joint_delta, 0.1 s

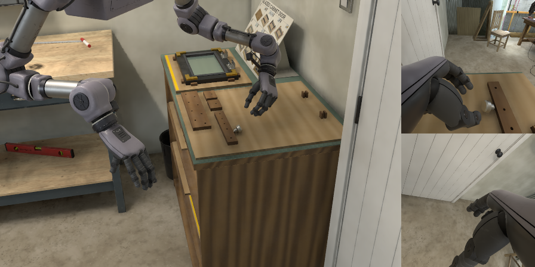R joints -42 14 136 0 -58 8, 257 -318 173, -1 -10 -100, 100 5 -2, 96, tips 15 -12 123, 26 105 124, 5 106 125, -16 106 122, -40 102 103. L joints -10 33 94 82 -75 -33, 317 291 92, -39 -46 -80, -78 62 2, 41, tips 15 -19 124, 23 -75 125, 5 -75 125, -11 -40 67, -27 -38 59. Torso joints 678. Base. Camera 897 -1041 843, -44 74 -51, 87 49 -4

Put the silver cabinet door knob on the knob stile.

R500501500501500501500t500500500i500500500 L544445448481404447499t500501500i500500500m500500500r500500500l500500500 B500500500
